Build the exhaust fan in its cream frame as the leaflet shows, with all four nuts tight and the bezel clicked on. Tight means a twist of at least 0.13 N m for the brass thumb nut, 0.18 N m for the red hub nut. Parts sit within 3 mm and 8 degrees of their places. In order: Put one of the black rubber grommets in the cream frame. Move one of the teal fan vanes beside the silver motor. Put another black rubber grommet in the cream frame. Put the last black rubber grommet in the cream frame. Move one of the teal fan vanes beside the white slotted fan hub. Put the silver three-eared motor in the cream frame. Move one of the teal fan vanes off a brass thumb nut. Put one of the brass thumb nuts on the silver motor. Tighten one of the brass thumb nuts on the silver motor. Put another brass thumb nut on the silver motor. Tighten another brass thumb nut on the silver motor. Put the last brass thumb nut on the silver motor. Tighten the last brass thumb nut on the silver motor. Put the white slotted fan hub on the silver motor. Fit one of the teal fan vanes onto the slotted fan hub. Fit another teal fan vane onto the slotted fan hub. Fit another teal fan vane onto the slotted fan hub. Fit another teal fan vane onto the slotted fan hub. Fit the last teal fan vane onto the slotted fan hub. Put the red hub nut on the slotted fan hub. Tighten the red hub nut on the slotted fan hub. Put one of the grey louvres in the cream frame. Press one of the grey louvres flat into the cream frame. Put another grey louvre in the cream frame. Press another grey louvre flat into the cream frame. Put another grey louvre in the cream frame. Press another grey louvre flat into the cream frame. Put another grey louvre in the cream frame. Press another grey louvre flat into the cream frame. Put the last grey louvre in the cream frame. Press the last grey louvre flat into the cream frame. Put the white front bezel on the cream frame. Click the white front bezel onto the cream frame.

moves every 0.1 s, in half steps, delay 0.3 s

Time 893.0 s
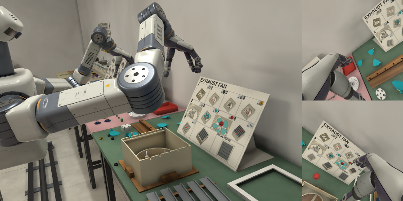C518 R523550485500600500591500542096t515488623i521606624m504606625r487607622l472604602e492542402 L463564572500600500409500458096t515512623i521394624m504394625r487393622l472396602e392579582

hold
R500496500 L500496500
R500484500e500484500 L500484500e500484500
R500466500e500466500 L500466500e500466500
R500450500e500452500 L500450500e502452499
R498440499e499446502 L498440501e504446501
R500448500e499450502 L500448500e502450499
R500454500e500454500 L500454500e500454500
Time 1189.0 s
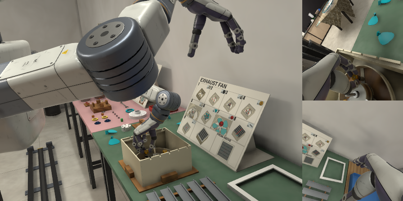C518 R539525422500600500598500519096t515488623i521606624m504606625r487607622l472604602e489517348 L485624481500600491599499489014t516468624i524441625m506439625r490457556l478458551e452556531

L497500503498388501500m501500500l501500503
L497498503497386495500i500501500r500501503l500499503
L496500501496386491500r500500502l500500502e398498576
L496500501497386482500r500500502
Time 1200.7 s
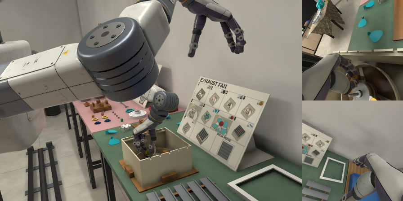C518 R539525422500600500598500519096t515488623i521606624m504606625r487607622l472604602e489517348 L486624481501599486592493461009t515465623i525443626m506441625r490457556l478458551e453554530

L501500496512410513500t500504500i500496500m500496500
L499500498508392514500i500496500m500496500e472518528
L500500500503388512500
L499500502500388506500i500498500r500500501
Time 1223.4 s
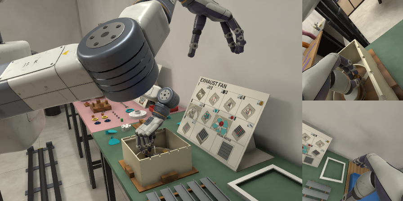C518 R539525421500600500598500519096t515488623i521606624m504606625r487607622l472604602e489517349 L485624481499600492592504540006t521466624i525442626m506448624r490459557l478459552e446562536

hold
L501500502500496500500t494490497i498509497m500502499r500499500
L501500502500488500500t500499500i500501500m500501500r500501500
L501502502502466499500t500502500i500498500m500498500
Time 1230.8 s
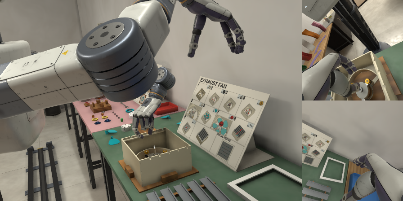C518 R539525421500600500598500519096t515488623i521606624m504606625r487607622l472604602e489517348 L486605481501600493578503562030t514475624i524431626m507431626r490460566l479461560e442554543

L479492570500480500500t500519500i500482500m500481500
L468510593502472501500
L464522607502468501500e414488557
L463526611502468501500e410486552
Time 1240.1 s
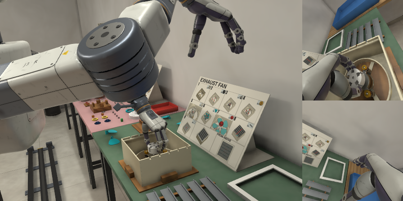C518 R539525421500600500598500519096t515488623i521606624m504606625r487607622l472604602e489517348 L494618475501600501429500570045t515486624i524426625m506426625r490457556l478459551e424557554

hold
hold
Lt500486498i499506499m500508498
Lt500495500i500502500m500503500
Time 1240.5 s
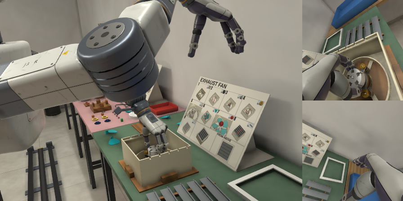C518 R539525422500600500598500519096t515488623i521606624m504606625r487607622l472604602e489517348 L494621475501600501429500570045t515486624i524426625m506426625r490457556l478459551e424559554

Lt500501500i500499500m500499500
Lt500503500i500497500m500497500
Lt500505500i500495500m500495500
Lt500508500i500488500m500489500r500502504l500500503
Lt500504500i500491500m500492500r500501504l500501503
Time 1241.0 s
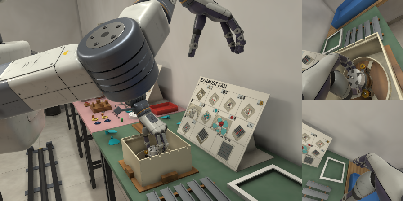C518 R539525421500600500598500519096t515488623i521606624m504606625r487607622l472604602e489517348 L494621475501600501429500570048t515488624i524425626m506424625r490457556l478459551e424559554

Lt500501500i500495500r500502507l501502506
Lt500498500
Lr500500504l500500503
Lr500500502l500500502
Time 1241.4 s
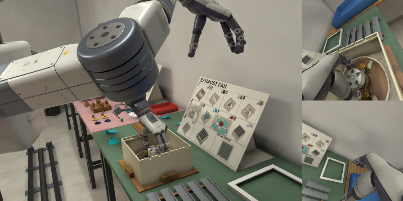C518 R539525422500600500598500519096t515488623i521606624m504606625r487607622l472604602e489517348 L494621475501600501429500570065t515494624i524415626m506415625r490459559l478459554e424559554

Lr500500502
L500496500
L500480500r500500501l500500501
L500462500r500500501
L500446500
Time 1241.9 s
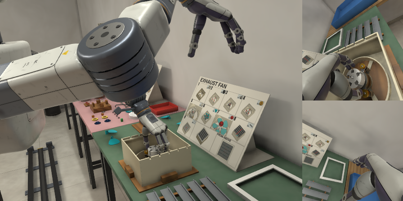C518 R539525422500600500598500519096t515488623i521606624m504606625r487607622l472604602e489517349 L494621475501600501429500570063t515492624i524415626m506415625r490459565l479461559e424559554

L500440500
L501444502
L500454500
L500474500
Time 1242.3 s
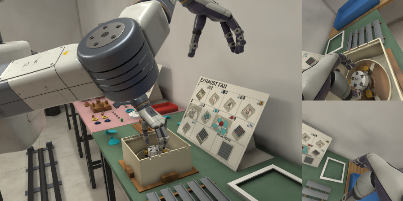C518 R539525422500600500598500519096t515488623i521606624m504606625r487607622l472604602e489517349 L494613475501600501429500570063t515492624i524415626m506415625r490460566l478460559e424556554

hold
hold
hold
Li499499500m500501500
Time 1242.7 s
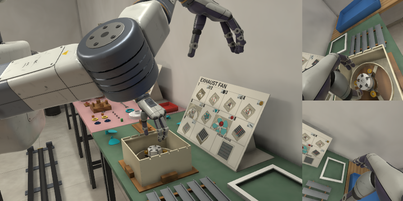C518 R539525422500600500598500519096t515488623i521606624m504606625r487607622l472604602e489517348 L494606475501600501429500570063t515492624i524415626m506415625r490460566l478460559e424553555

Lt500505501i498494501m499512496
Lt500512500i495487500m499530481
Lt500517499i494484499m499536463
Lt501515498i494487497m501527460
Li498493498m501512473
Lt500503499i498497499
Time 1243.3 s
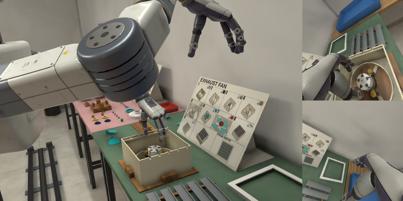C518 R539525422500600500598500519096t515488623i521606624m504606625r487607622l472604602e489517349 L494606475501600501429500570064t515497625i522408626m505429619r490459566l478460559e424553555

Lm500502493
Lm500500495
hold
L493498512498506499500t500485501i499511501
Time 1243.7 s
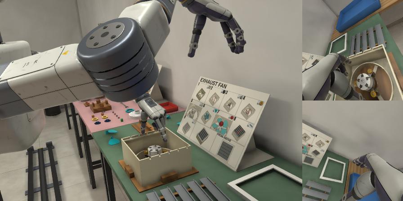C518 R539525422500600500598500519096t515488623i521606624m504606625r487607622l472604602e489517349 L494606475501600501429500570072t515512623i517394624m506456579r490459566l478460559e424553555

L482498534493516498500t500483500i499511502e460480523
L467498562487530499500t500485497i500513500e432476534
L454500586481540499500t500490492i500512491e413478537
L449506598477544500500t501489484i500512488e411486531
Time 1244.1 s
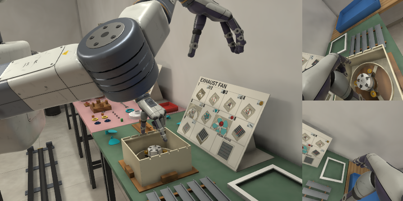C518 R539525421500600500598500519096t515488623i521606624m504606625r487607622l472604602e489517348 L494606476501600501430500571067t515509624i515397625m506456574r490459566l478460559e423553556

L449512600478546502500t501491486i501511484
L451522597476548504500t501489490i502510490
L450532596476548504500t501490497i502510495
L451542591477546506500t500493499i501509499
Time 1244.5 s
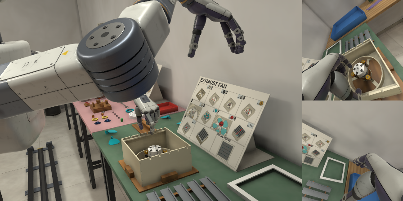C518 R539525422500600500598500519096t515488623i521606624m504606625r487607622l472604602e489517348 L486606490501599490448509585038t516489616i515417618m506456574r490460566l478460559e408549562

L453552589479544507500t500498500i500505500
L457560581482542511500i500504500
L460564577484540510500
L468560560488532509500t500497500
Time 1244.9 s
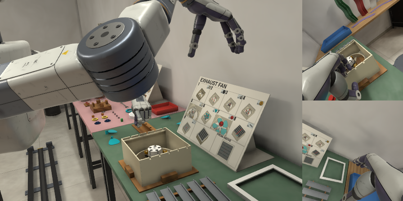C518 R539525421500600500598500519096t515488623i521606624m504606625r487607622l472604602e489517348 L476611508493597476476522594020t517477607i517429608m506456574r490460566l478460559e401550564

L478554537494520508500e531524486
L491540515499510504500t500498499i500504499m500500499r500500499
Lt500498500i500501500m500501500r499500500
Lt500498499i500503499m500500499r500500499
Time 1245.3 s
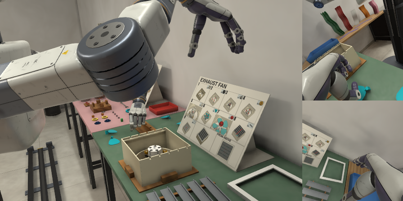C518 R539525422500600500598500519096t515488623i521606624m504606625r487607622l472604602e489517348 L468622522481593467499533594017t517477607i517433608m506456574r490459566l478460559e405557561

Lt501499500i500499500m500500501r500500501
hold
L498504499
L495518495500498500500
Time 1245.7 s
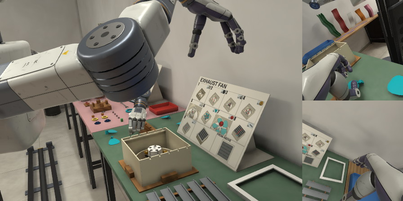C518 R539525421500600500598500519096t515488623i521606624m504606625r487607622l472604602e489517348 L466627524478592468502534594012t517473606i517435608m506457574r490460565l478460559e408559560

L492536492501496502500
L493544489
L494544491
L496534493
L497526497
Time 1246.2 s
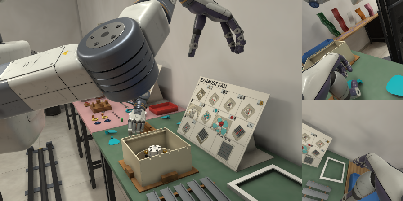C518 R539525421500600500598500519096t515488623i521606624m504606625r487607622l472604602e489517348 L466630523478592468501533594013t518473606i517434608m506457575r490460566l478460559e408560559

L499512498
hold
hold
Lt500495500i501505500
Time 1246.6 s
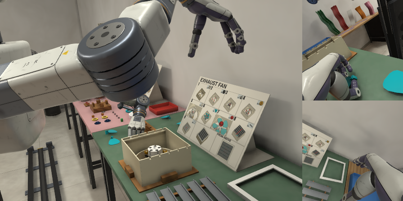C518 R539525422500600500598500519096t515488623i521606624m504606625r487607622l472604602e489517348 L465638522478592467500533594013t518473606i517434608m506457575r490460566l478460559e409563558

hold
Li501505500
Lt500498500i500505500
Li500505500
Lt500498500i500505500
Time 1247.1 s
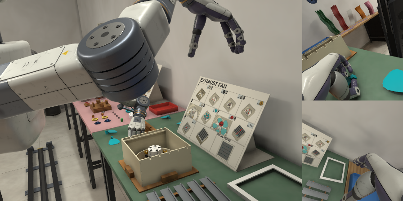C518 R539525422500600500598500519096t515488623i521606624m504606625r487607622l472604602e489517348 L465638522478592468500533594008t518470606i518437608m506457575r490460566l478460559e409564558

Lt500497500i501505500
Lt500496500i501505500
Lt500499500i500501500
Lt500499498i500502498m500500499r500500499
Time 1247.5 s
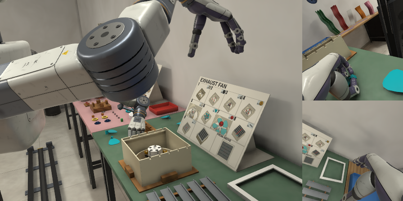C518 R539525422500600500598500519096t515488623i521606624m504606625r487607622l472604602e489517348 L465638522478592468500533594003t518467606i518443608m506457575r490460566l478460559e409564558

L500502500t500497497i500504496m500500497r500500497l501500497
Li501504497
Lt501496499i501505498m500500497r500500497
Lm500500497r500500497l501500498
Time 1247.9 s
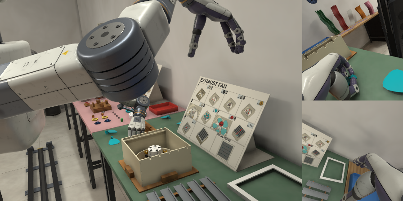C518 R539525421500600500598500519096t515488623i521606624m504606625r487607622l472604602e489517348 L465638522478592468500533594000t518466607i519445608m506457574r490460566l478460559e409564558

Lm500500497r500500497l500500498
Lm500500497r500500497l500500498
Lt500496498m500500497r500500497l500500498
hold
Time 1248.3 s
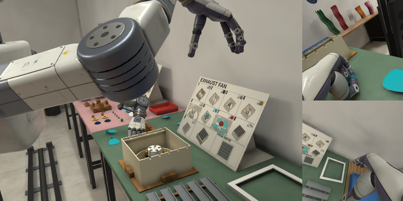C518 R539525421500600500598500519096t515488623i521606624m504606625r487607622l472604602e489517348 L465638522478592468500533594000t518465606i519445608m506456571r490460562l479460556e409564558

L500496500m500500497r500499497l500499498
L500486500
L500470500m500500497l500499498
L500452500
L501430496501502498500m500499498r499499499l500499499
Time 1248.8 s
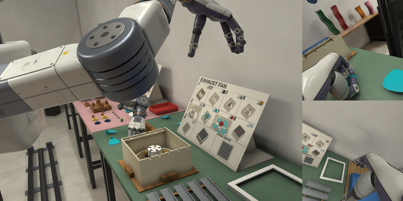C518 R539525422500600500598500519096t515488623i521606624m504606625r487607622l472604602e489517348 L465638522478592468500533594000t518465606i519445608m506456566r490460558l479460553e409564558

L506408490503506495500e484454519
L514400474508512492500e496452516
L527402452513524486500r500498499
L538420430517534479500
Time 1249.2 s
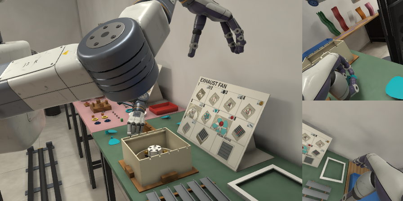C518 R539525422500600500598500519096t515488623i521606624m504606625r487607622l472604602e489517348 L465629522478592468501533594000t518465606i519445608m506456563r490459557l478459551e407560560

L548438415519544470500
L552454406520548466500
L553464402519550462500
L551474402514550459500e580498465
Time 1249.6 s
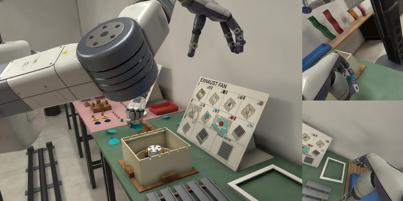C518 R539525422500600500598500519096t515488623i521606624m504606625r487607622l472604602e489517348 L469611514483596479517524595000t518465606i519445608m506455563r490457556l478458551e409552561

L553482402511552456500e582498458
L553492402507552455500e575502456
L553500402505552455500e570506453
L549520411500548459500
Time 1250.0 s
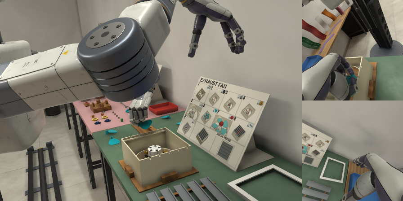C518 R539525421500600500598500519096t515488623i521606624m504606625r487607622l472604602e489517348 L480604496504600494551504586000t518465606i519445608m506455563r490457556l478458551e424553556

L541544427497542466500
L527560452496528476500
L513560478
L503544495
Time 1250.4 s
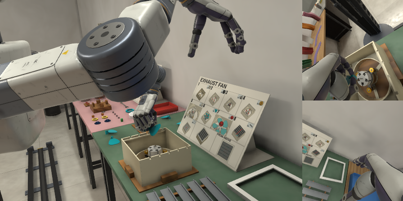C518 R539525421500600500598500519096t515488623i521606624m504606625r487607622l472604602e489517348 L492604477530595491576481563000t518465606i519445608m506455563r490457556l478458551e438554547

L500522500499500498500
hold
hold
hold
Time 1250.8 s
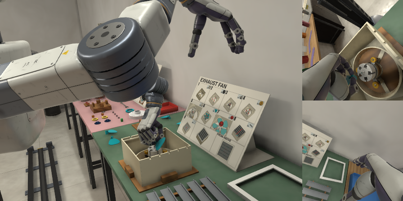C518 R539525422500600500598500519096t515488623i521606624m504606625r487607622l472604602e489517348 L496615471539591485581474553000t518465606i519445608m506455563r490457556l478458551e440560542

hold
L499500502493498506500
L499502504487496512500
L499508504487496512500
L501514502491498506500
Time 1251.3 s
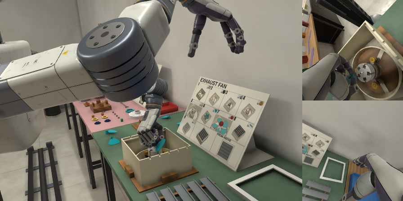C518 R539525421500600500598500519096t515488623i521606624m504606625r487607622l472604602e489517348 L496615471539591485580474553000t518465606i519445608m506455563r490457556l478458551e440560542

L500514500
L500512500498500501500
L498508501
L498506501
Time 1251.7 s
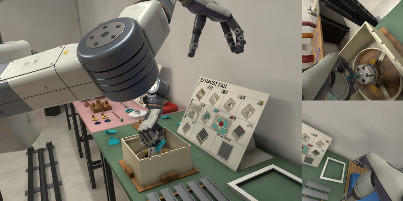C518 R539525422500600500598500519096t515488623i521606624m504606625r487607622l472604602e489517348 L495616471534592479581483557000t518465606i519445608m506455563r490457556l478458551e439562542

L498504501
L496504501
L494502502
L496502501501500504500
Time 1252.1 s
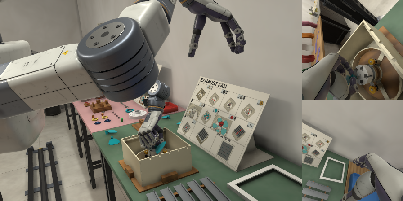C518 R539525421500600500598500519096t515488623i521606624m504606625r487607622l472604602e489517348 L495618471534592478581484557000t518465606i519445608m506455563r490457556l478458551e438563542

L500504500507504519500
L506504498515506533500
L509504496517506543500
L511504495517504541500
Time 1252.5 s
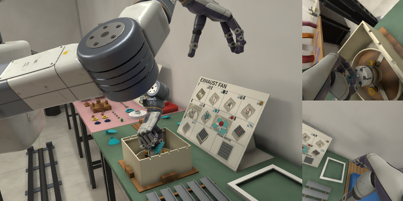C518 R539525421500600500598500519096t515488623i521606624m504606625r487607622l472604602e489517348 L494619471533592479581484557000t517465606i519445608m506455563r490457556l478458551e438563543

L509506496514504538500t502496499i501505497
L506508498512502530500
L501506498507500519500e525494469
hold
